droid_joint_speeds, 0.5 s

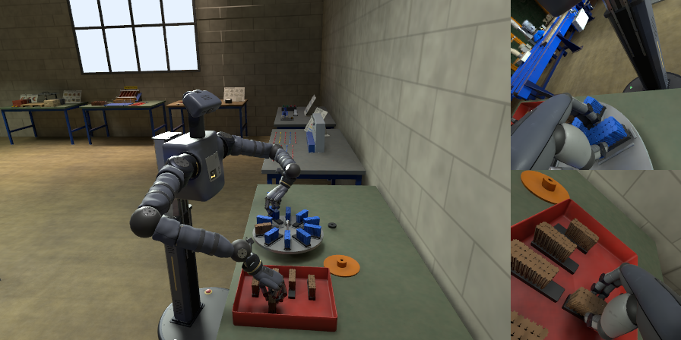R joints 60 78 -87 103 -122 32 -151, 506 -389 851, 0 0 -100, 98 21 0, 17, tips 14 30 124, 23 62 125, 5 62 126, -10 43 56, -22 42 51. L joints 66 46 -78 111 108 -78 -72, 370 114 924, -1 1 -100, 66 75 0, 17, tips 15 -30 124, 24 -62 126, 7 -62 125, -10 -43 56, -22 -42 51. Torso joints 719. Base. Camera 761 -1270 1645, -31 89 -33, 95 32 -3

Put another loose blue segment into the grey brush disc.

[0.00, -0.01, 0.00, -0.01, 0.00, 0.00, 0.00, 0.95, -0.005, -0.058, 0.021, 0.004, 0.031, 0.010, 0.000, 0.033, 0.014, 0.000, 0.000, 0.000, 0.000, 0.000, 0.000, -0.02, -0.01, -0.01, -0.04, 0.00, 0.00, -0.04, 0.98, 0.000, 0.000, 0.000, 0.000, 0.000, 0.000, 0.000, 0.000, 0.000, 0.000, 0.000, 0.000, 0.000, 0.000, 0.000, 0.000, 0.000, 0.000, 0.000]
